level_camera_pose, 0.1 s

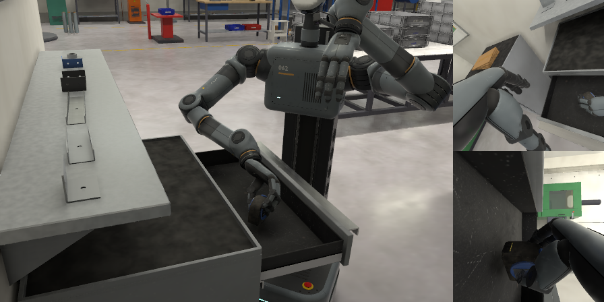R 102 584 952, -27 64 -72, 85 -19 -49, 27, tips 17 22 123, 25 64 124, 6 68 124, -15 70 121. L 255 254 970, 0 100 0, 42 0 91, 96, tips 17 13 122, 29 -106 123, 6 -107 125, -18 -107 121. Camera 1489, 1 40 92, 100 -2 0
R525646488473564428585481451027t500500500i500500500m500500500r500500500 L564564493500600500542500591096t500500500i500500500m500500500r500500500

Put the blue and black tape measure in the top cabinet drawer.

R526649488474564428586481453012t502528490i499487495m500491497r501495499
